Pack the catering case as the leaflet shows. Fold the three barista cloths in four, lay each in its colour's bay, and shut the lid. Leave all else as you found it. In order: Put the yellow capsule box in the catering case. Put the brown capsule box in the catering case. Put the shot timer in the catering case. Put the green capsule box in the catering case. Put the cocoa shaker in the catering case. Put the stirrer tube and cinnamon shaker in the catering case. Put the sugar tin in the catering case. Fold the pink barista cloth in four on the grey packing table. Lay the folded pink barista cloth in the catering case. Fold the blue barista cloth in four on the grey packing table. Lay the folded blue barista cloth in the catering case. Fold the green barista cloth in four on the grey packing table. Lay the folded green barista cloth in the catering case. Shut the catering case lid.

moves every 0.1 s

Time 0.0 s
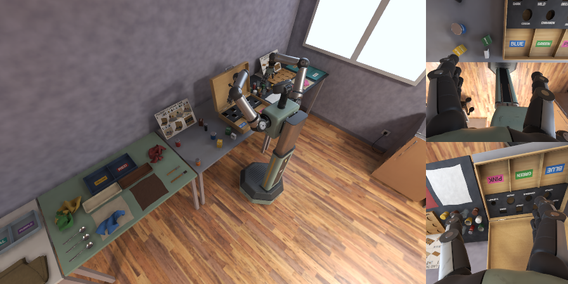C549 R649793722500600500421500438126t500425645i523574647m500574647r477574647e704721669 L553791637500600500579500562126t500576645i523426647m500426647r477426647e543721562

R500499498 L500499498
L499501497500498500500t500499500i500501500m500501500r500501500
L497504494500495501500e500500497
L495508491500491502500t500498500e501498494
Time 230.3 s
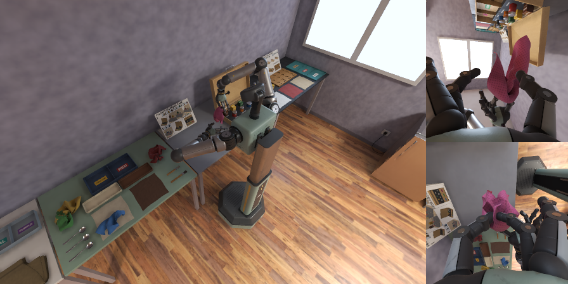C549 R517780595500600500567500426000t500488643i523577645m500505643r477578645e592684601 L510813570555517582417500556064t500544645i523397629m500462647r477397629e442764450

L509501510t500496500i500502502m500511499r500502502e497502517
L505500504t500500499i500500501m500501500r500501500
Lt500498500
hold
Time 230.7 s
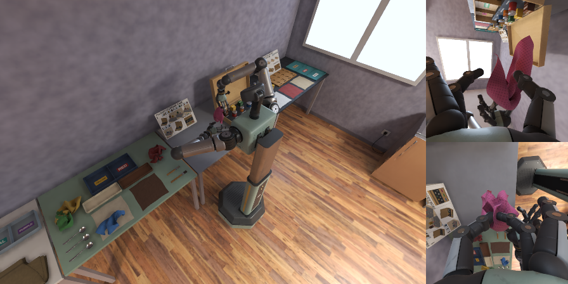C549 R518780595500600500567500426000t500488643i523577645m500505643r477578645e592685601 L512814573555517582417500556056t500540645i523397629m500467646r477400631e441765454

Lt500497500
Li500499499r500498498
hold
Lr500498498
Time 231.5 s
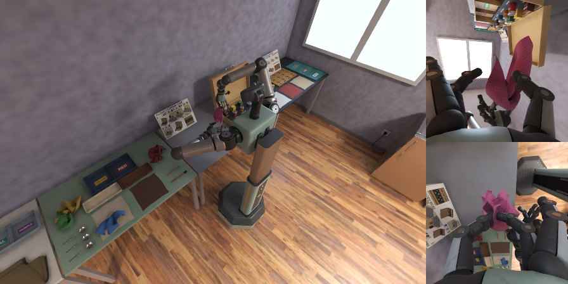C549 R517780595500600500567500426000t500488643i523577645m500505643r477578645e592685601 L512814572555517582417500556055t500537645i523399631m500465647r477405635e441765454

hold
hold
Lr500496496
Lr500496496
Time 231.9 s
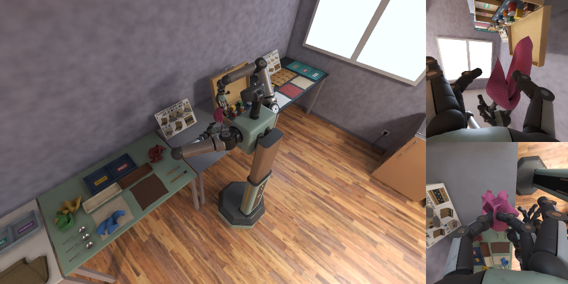C549 R517780595500600500567500426000t500488643i523577645m500505643r477578645e592685601 L512814572555517582417500556055t500537645i523399631m500465647r477401632e441765454

hold
hold
L503500503i500498498m500501500
L505500507t500497500i500499499m500504500r500496497
L507501510t500492499i500501500m500512498r500498499
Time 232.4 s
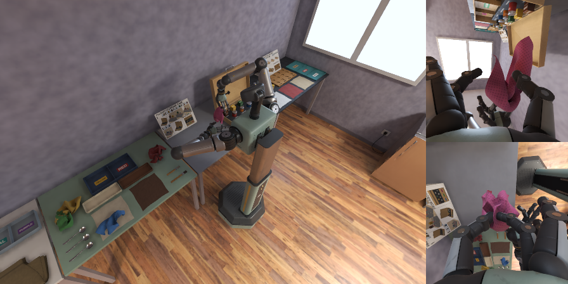C549 R517780594500600500567500426000t500488643i523577645m500505643r477578645e592685601 L512814574555517582417500556054t500537645i523399631m500465647r477401632e441765456

L509503513t500497500i500498498m500502500r500496497
L510504514t500497500m500504500
L510503513i500497498m500497501
L510502511
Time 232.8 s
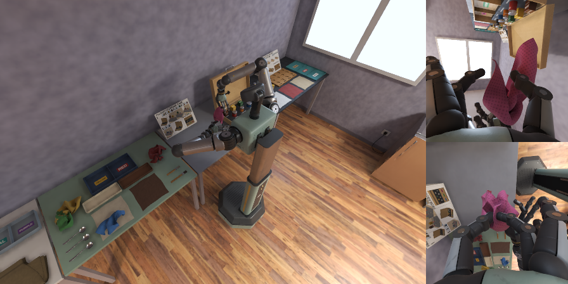C549 R517780595500600500567500426000t500488643i523577645m500505643r477578645e592685601 L516816580555517582417500556045t500533645i523401632m500471646r477398630e440768463

L508501510t500499500i500496496m500499500
L506501507i500497497
L504500504i500498498
hold
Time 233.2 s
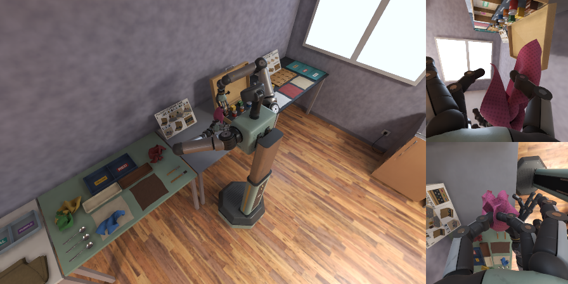C549 R518780595500600500567500426000t500488643i523577645m500505643r477578645e592684601 L518817583555517582417500556045t500532645i523398629m500470646r477397629e441770467

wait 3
Lt500499500m500501500
Lt500495500m500505500
hold
Lt500495500
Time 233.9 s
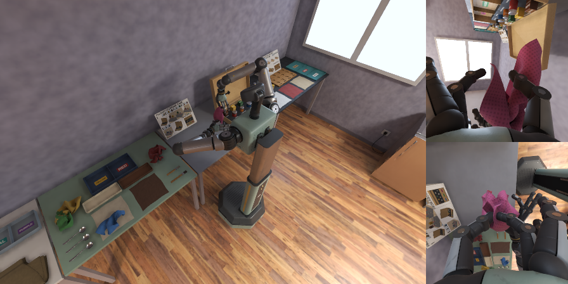C549 R518780595500600500567500426000t500488643i523577645m500505643r477578645e592685601 L518817583555517582417500556039t500530645i523398629m500473646r477397629e441770467

Li500501501m500505499r500501501
L502499500t500491498i500505504m500513497r500504504
Lt500498500i500499500m500502500r500500499
Lt500496500i500499499m500503501r500499499
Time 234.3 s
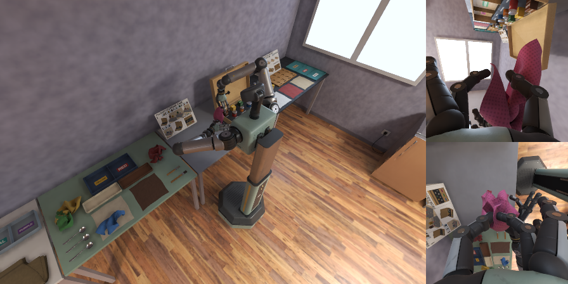C549 R518780595500600500567500426000t500488643i523577645m500505643r477578645e592685601 L518816584555517582417500556025t500524644i523400631m500482645r477400631e441770468

Lt500500501m500499501r500498498
Lt500494499i500502502m500509498r500501501
Lt500500501i500499500m500500501r500499500
Lt500499500m500501500
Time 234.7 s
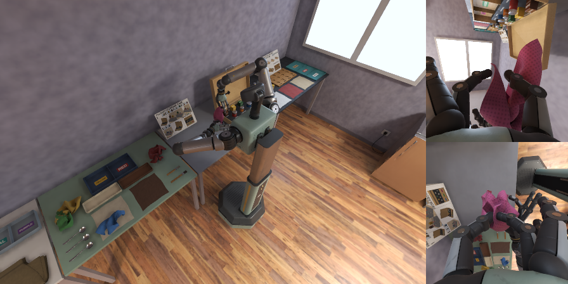C549 R518780595500600500567500426000t500488643i523577645m500505643r477578645e592685601 L518816584555517582417500556020t500521644i523399630m500484645r477398630e441770468

Lt500493498i500502502m500508497r500503502
Lt500499500i500500499m500500501r500501500
Lt500496500m500503501
Lt500498501
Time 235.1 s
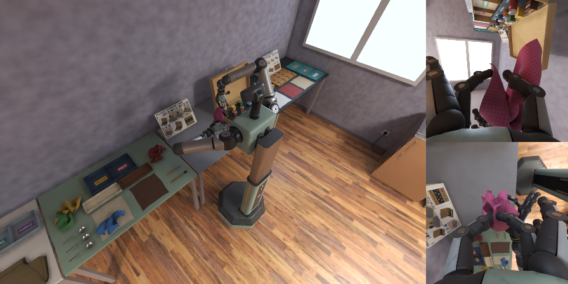C549 R518780595500600500567500426000t500488643i523577645m500505643r477578645e592685601 L518816584555517582417500556016t500519644i523400632m500485646r477402633e441770468

Lt500497501i500497497
Lt500498500m500505499
Lt500491497i500498499m500516494r500498498
Lt500498500i500496496m500499500r500495496
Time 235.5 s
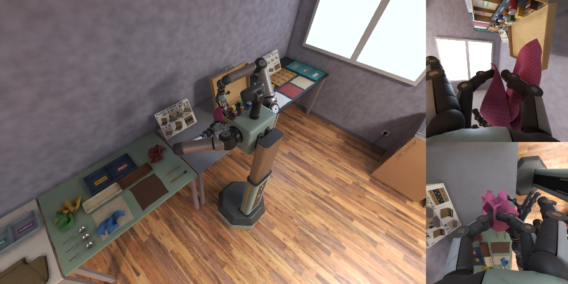C549 R518780595500600500567500426000t500488643i523577645m500505643r477578645e592685601 L518816584555517582417500556003t500514644i523401632m500494644r477403634e441770468

Lm500498501
Lt500499501m500498503
Lt500497501
Lt500496500m500504500
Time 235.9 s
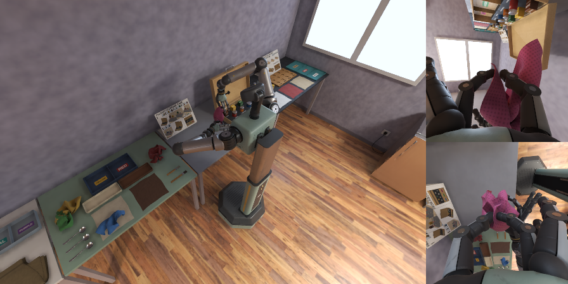C549 R518780595500600500567500426000t500488643i523577645m500505643r477578645e592685601 L518816584555517582417500556004t500513645i523398629m500492647r477399630e441770468

Lt500496500m500505500
Lt500495500m500505500
Lm500505500
Lt500495500m500506500
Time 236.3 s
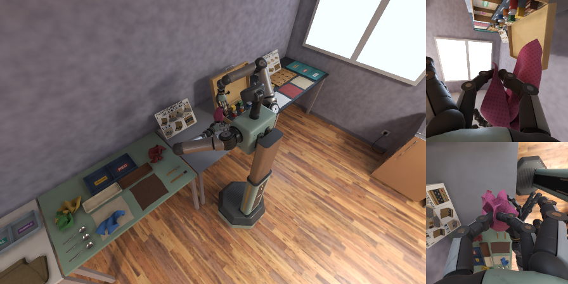C549 R518780595500600500567500426000t500488643i523577645m500505643r477578645e592685601 L518816584555517582417500556000t500510646i523398629m500493648r477398630e441770468

Lt500496498m500508497
Lt500487494i500503503m500520489r500502501
Lt500479489i500505504m500531480r500505504
Lt500477488i500506505m500534478r500507506
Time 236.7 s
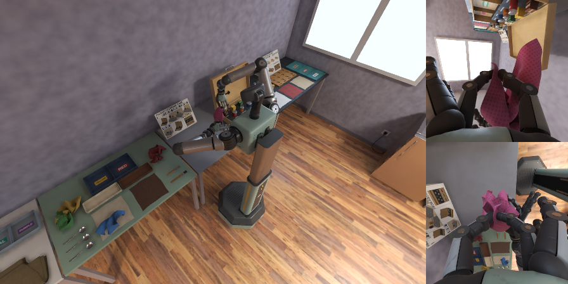C549 R518780595500600500567500426000t500488643i523577645m500505643r477578645e592685601 L518816584555517582417500556000t500509645i523401632m500495647r477404635e441770468

Li500506505r500506505
Li500506505r500504503
Li500507505r500504503
Li500507504
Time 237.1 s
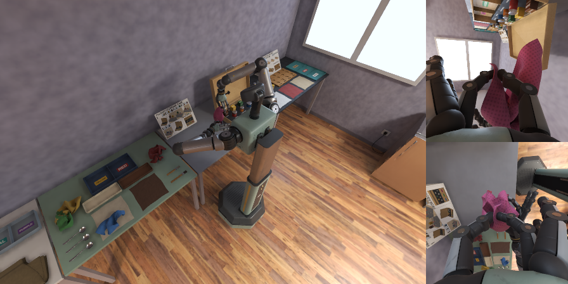C549 R518780595500600500567500426000t500488643i523577645m500505643r477578645e592685601 L518816584555517582417500556000t500509645i523408637m500495647r477409639e441770468

Li500507504
R502501501499500501500 L499498499498501501500i500507504r500502501
R503504503498500502500 L495496499496501503500i500507504
R505508505497500503500 L490492499493502506500i500506504
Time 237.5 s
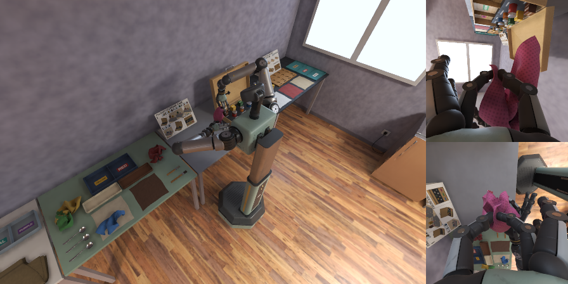C549 R518782595498600498567499426000t500488643i523577645m500505643r477578645e593685603 L516816583555522580418500557000t500508645i523416642m500496647r477412640e440768467

R506510507496500505500 L487490498490503508500i500506503r500502501
R506511509496500506500 L485488499489503509500i500506503r500504502e496466501
R506511509496500506500 L485487499489503509500e497467502
R505511508496500505500 L485487499489503509500r500504502e498468504
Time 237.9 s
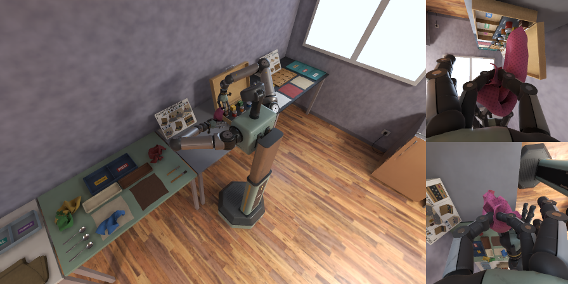C549 R519787599490599491567500426000t500488643i523577645m500505643r477578645e599690610 L509811582554542573420499560000t500508645i523422645m500496647r477415642e438754466

R504511506495501505500 L486487499489503509500r500504502e500470507
R503510505495501506500 L486486499489504509500r500504502e501470510
R504510506496500506500e513516516 L487486498489504509500r500504502e502471510
R504510506496500505500e512518517 L487486499489503509500e503471513
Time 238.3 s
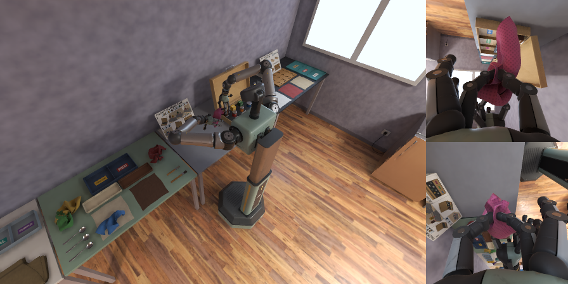C549 R520792602483597485566500425000t500488643i523577645m500505643r477578645e606697616 L502806581551560562423499564000t500508645i523422645m500496647r477419644e439741468

R503512505495500505500e512522516 L487489500489503509500r500503501e504472516
R501510505496500506500e511520513 L489487501489503509500
R501510504496500506500 L491486502489503510500
R501509502496500505500 L494485503490503510500r500501500
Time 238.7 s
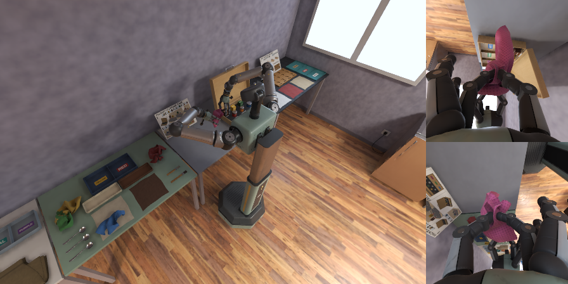C549 R520797604475594478566500425000t500488643i523577645m500505643r477578645e612705622 L497801582544575549426500568000t500508645i523422645m500496647r477422645e441729475

R501509502495500505500 L496484503490502510500
R500508502495500506500 L497484504490502510500
R500509503496500506500 L498485505490503511500
R501510502496500505500e509521509 L498485506490503511500
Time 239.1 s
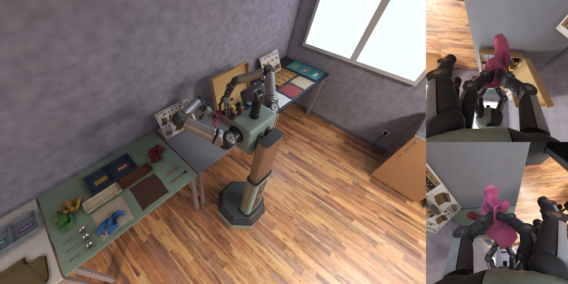C549 R520801605468590471567500425000t500488643i523577645m500505643r477578645e616712626 L495795584533588535429499571000t500508645i523422645m500496647r477423645e447717486

R501511502495500505500e510524510 L498485506491502510500
R500510503495500506500e509521508 L498485505491502510500
R499509503496500506500e507517505 L498485504490502511500
R499509501496500505500 L498487503491502510500
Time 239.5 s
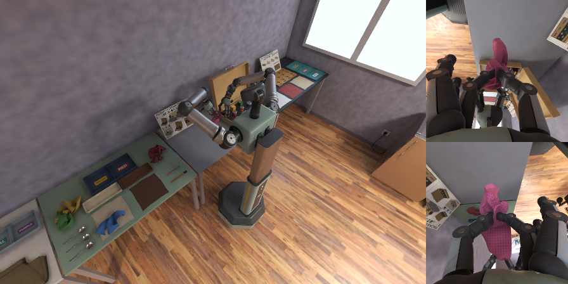C549 R519806607461585465567500425000t500488643i523577645m500505643r477578645e621720629 L494789586520596520432499573000t500508645i523422645m500496647r477423645e456705498

R500507500497500504500 L499488502492502508500
R500505500498500503500 L499490501494501506500
R500504499498500502500m500478487 L499494500496501504500
L499497499498501502500
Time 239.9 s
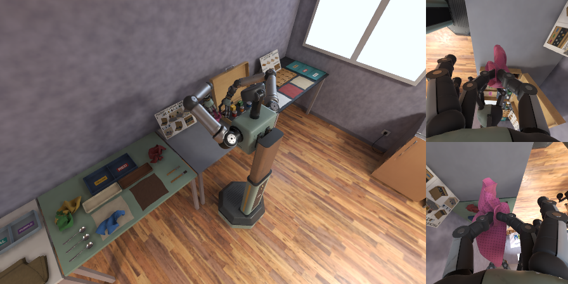C549 R519808607458582462567500425000t500488643i523577645m500505643r477578645e623724630 L493785587513598512433500574000t500508645i523422645m500496647r477423645e464699505

R499500498500500501500
hold
hold
hold
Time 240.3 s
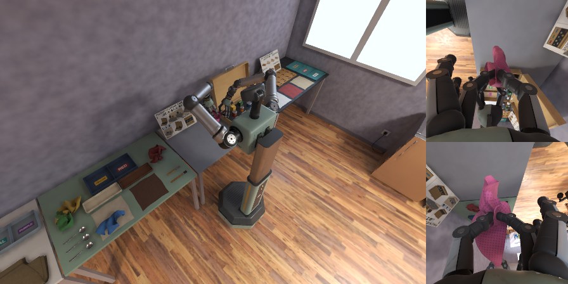C549 R519808607457582462567500425000t500488643i523577645m500505643r477578645e624725630 L493785587513598512433500574000t500508645i523422645m500496647r477423645e465699505

hold
hold
R499499498 L499500497
R499499497
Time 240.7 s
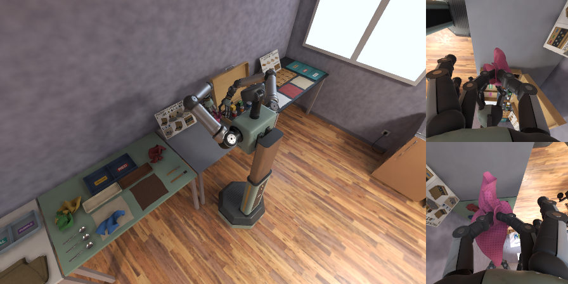C549 R519808607457582462567500425000t500488643i523577645m500505643r477578645e624725630 L493785587513598512433500574000t500508645i523422645m500496647r477423645e465699505

L499499498
hold
hold
hold
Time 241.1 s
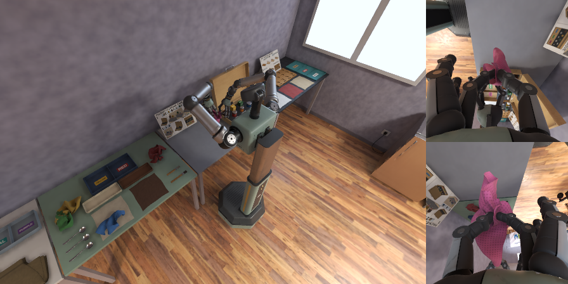C549 R519808607457582462567500425000t500488643i523577645m500505643r477578645e623725630 L493785587513598512433500574000t500508645i523422645m500496647r477423645e465699505

hold
hold
hold
hold
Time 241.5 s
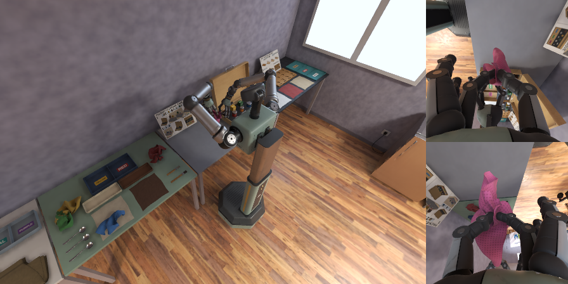C549 R519808607457582462567500425000t500488643i523577645m500505643r477578645e623725630 L493785587513598512433500574000t500508645i523422645m500496647r477423645e465699505

hold
Ri500501500m500478488
Rt500507496i500507497m500490494r500506497
Rt500488501i500516491m500514502r500514492
Rt500474502i500518489m500531504r500519489
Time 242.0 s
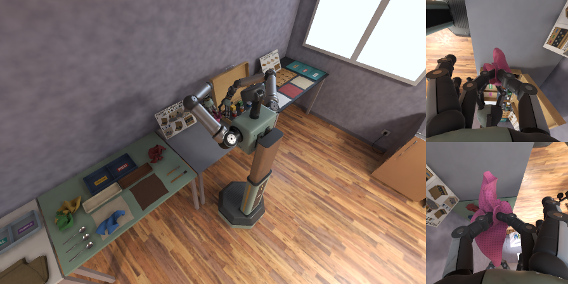C549 R519808607457582462567500425006t500485643i523587641m500509643r477586641e624725630 L493785587513598512433500574000t500508645i523422645m500496647r477423645e465699505

Rt500471502i500516490m500535504r500517489
Rt500478501i500512491m500525502r500513490
Rt500489500i500508494m500511500
hold
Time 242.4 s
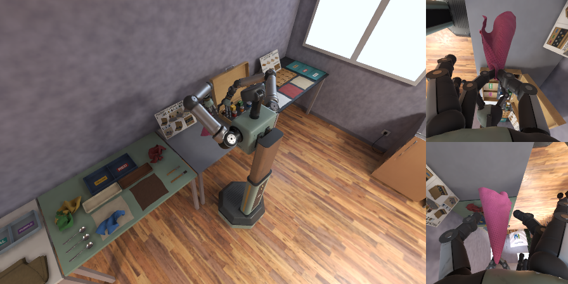C549 R519808607457582462567500425060t500461645i523602630m500538647r477599632e624725630 L493785587513598512433500574000t500508645i523422645m500496647r477423645e465699505

Rr500504496
Rr500503498
Ri500501499
Rr500504496
